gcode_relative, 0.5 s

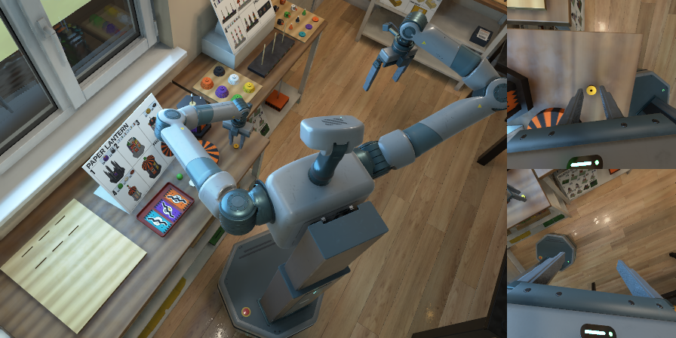R 360 -484 475, 0 0 -100, 0 -100 0, 128. L 563 6 31, -1 0 -100, -73 -68 0, 40. Base. Camera -291 456 1490, 42 -28 -87, -41 -91 9

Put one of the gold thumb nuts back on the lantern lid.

T2 G91 G1 X0.3 Y1.2 Z-8.9
